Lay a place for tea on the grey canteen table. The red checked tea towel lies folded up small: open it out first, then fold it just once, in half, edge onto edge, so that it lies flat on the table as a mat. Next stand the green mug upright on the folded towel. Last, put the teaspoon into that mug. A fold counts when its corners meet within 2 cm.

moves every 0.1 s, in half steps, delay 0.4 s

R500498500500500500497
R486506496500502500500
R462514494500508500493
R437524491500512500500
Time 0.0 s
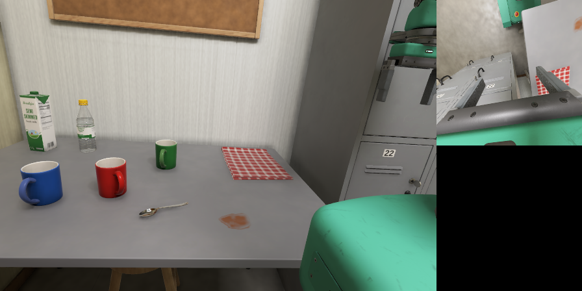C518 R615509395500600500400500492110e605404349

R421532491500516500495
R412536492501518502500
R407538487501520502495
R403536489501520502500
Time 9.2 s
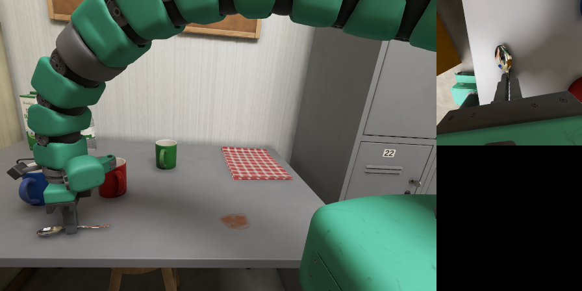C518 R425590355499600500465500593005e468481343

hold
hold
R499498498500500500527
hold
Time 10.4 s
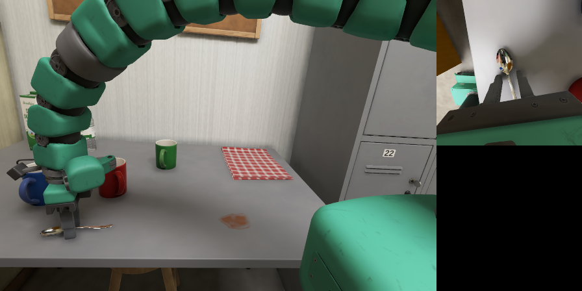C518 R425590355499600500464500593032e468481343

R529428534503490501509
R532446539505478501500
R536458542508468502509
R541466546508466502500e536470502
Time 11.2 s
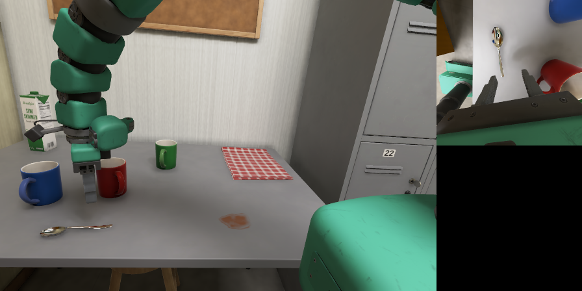C518 R434569365497600504448495585053e475463341

R541472562510464501509
R537474564510464501500
R532482562510466501503
R526486561513468499500
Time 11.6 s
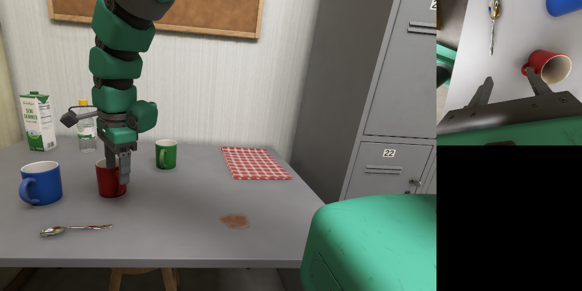C518 R444563376493599509428489569072e483457342

R519490556516470495503
R516492558518470494500
R514494559518468494504
R509496559518468494500
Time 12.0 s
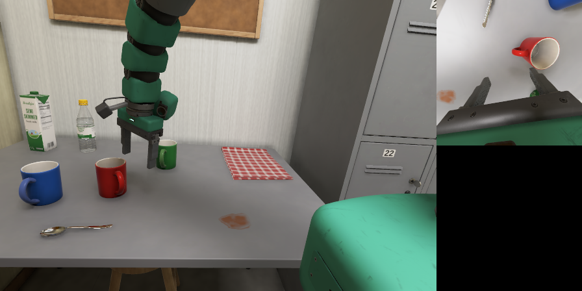C518 R451558390488598513413483547084e489453348

R506498561517468497503
R504498562517468497500
R504496562517470497503
R504498562519470496500
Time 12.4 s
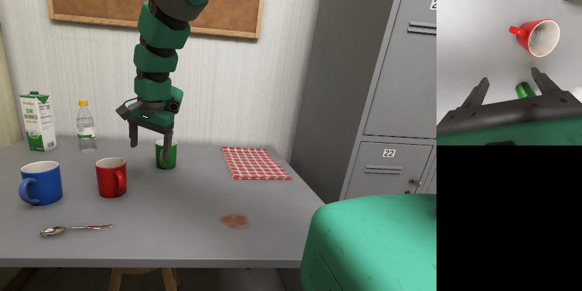C518 R454557403488597522404483523091e493454353

R503498565519468496504
R502498563516468495500
R502498563516470495503
R503498561517470497500
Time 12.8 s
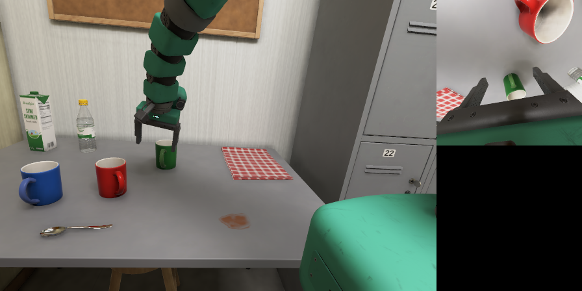C518 R455557417484594530401484498097e497457361

R503500561517468497503
R504498562517468497500
R502498563517468497503
R503498561517470497500
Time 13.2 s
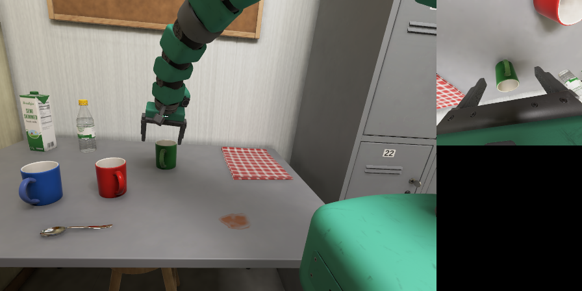C518 R456558431480591537404490473104e503462370

R502498550515474498500
R502496527509486499500
hold
R497496499
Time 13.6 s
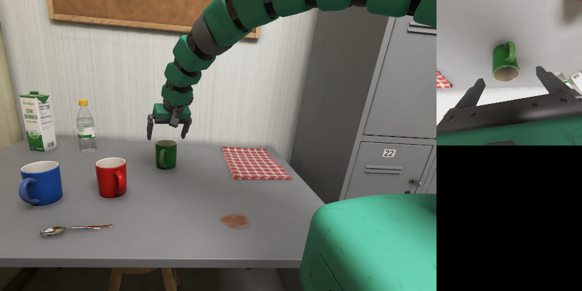C518 R456558444473587541413497450110e510468379

hold
R497506502
R492532510
R485556518
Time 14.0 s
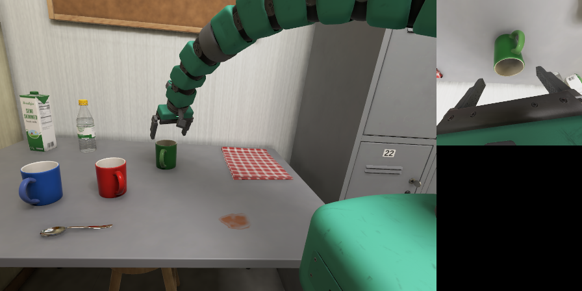C518 R457558449470585543418501442110e514471384

R484570524501500502500
R485570525
R487558521
R492540514
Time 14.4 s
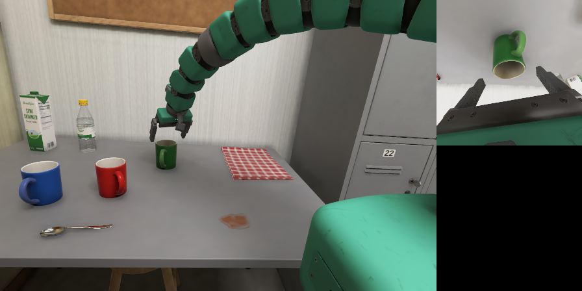C518 R455563451470585543418500442110e513474385

R497514506
hold
hold
R499496498500500500460
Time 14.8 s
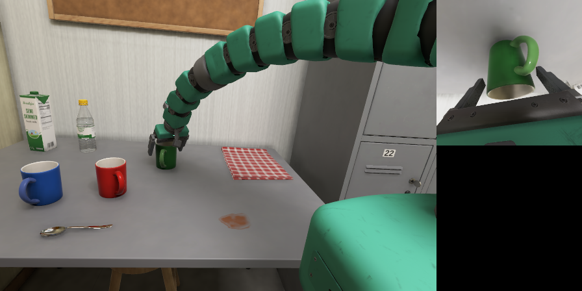C518 R452577456469585543418500442110e511489391

R499498498500500500460
R499498498500502500460
R499496498500500500460
R502496499500500500490
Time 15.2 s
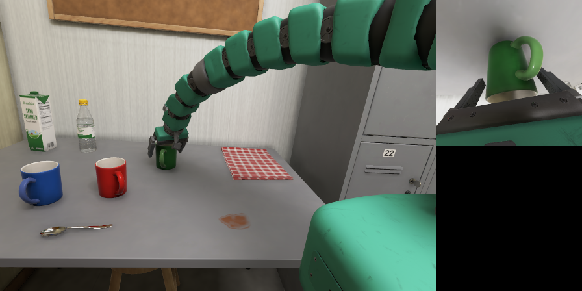C518 R452578456469585543418500443110e510491392

R502496499501500502490
R499496498500500500490
hold
hold
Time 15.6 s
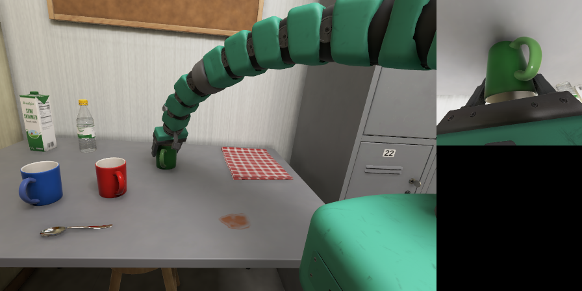C518 R452579456470585543418500443079e510491392

hold
hold
hold
hold
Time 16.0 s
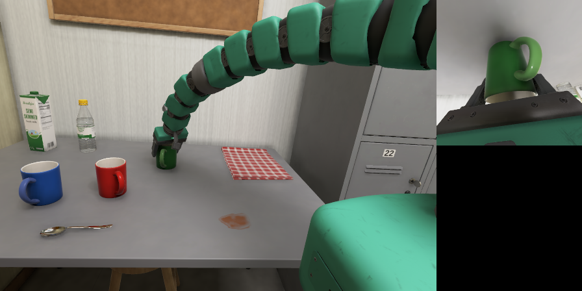C518 R452579456470585544418500443080e510491392

hold
hold
R501494497
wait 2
R502496499
R500494500
R491476496
R478454490
R451454480501494502500
R426468472501488502500
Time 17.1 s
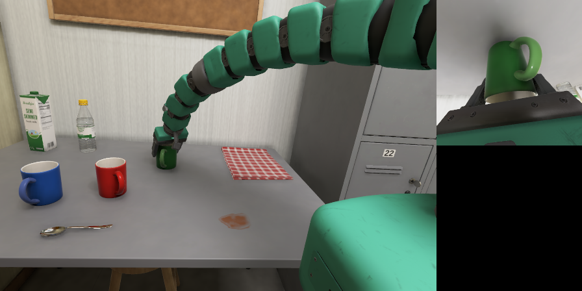C518 R452579456470585544418500443080e510491392

R413484466500486500500
R409492463500486500500
R413502466500488500500
R417508470501488502500e437532479
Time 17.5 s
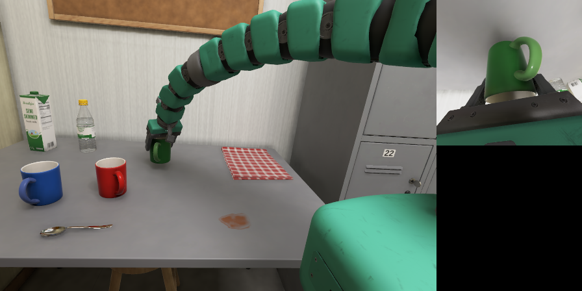C518 R444571454468584543420500440080e507488390

R441520479501492502500
R470524488
R490518494
R497506495e485478497
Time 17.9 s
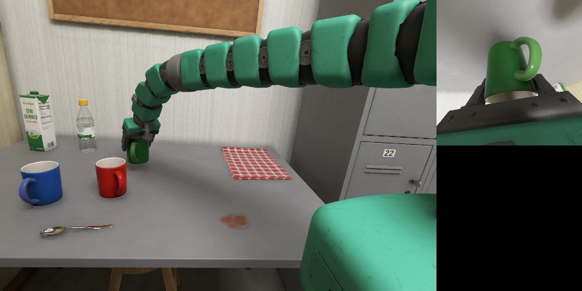C518 R425572446464585538426500433080e497497386

Re490468499
R503494498
hold
R499498498
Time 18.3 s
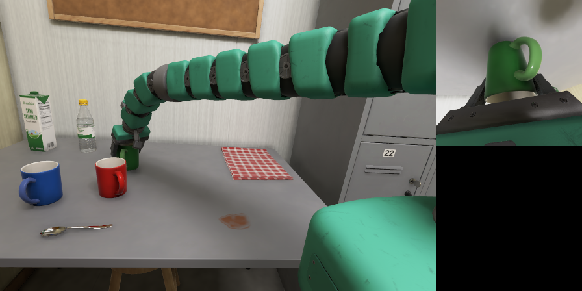C518 R419577444463585538428499431080e490504384

R501502497
R499506498
R500504500
R500506500e493506500
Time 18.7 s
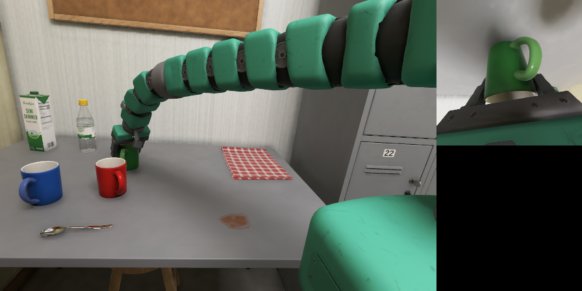C518 R419577444463585538428500431080e489500384

R502508499e490498499
R501494497e503502501
Re511508503
hold
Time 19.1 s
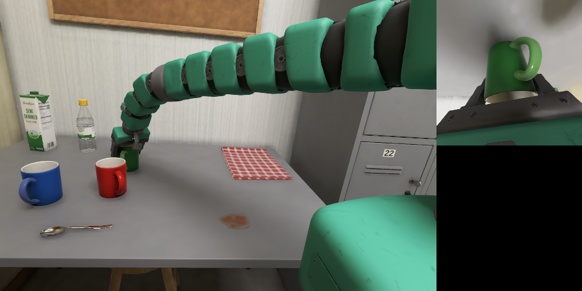C518 R419579444463585538428500431080e489502383

hold
R502496499
hold
R501498497500500500531
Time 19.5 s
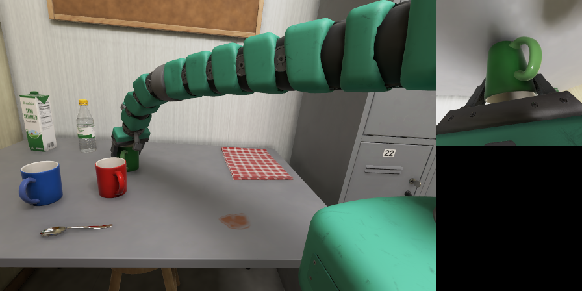C518 R419578444463585538428500431080e488502383

Re495490499
R501490497501500497500
R502462496
R509434495
R522412494499496498500
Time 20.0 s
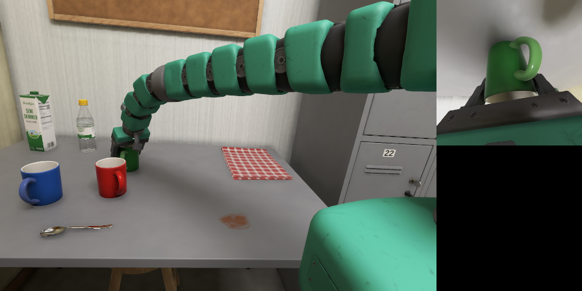C518 R419579444463585538428499431096e489502384

R541420495499492494500e519398501
R557438494496484486500e529416502
R572458492497476479500
R588476499495472475500
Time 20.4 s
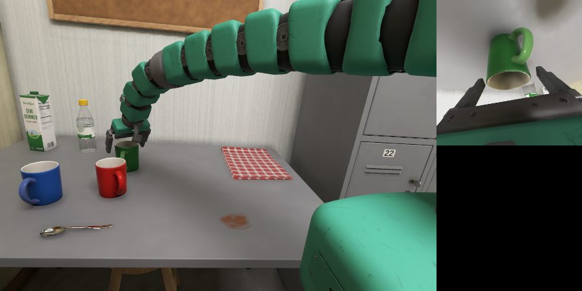C518 R420569443464585539428501431110e488493383

R591480497496472474496
R594482498495472475500
R596484497495472475495
R598484501495472475500
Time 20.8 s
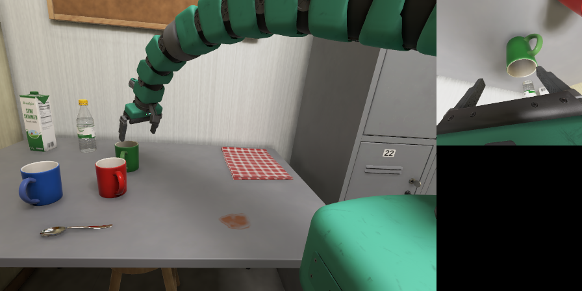C518 R433558443468589533438507422110e494475384

R595488500495470475500
R594498505495468480500
R589504510495468484500
R587510514495466487500
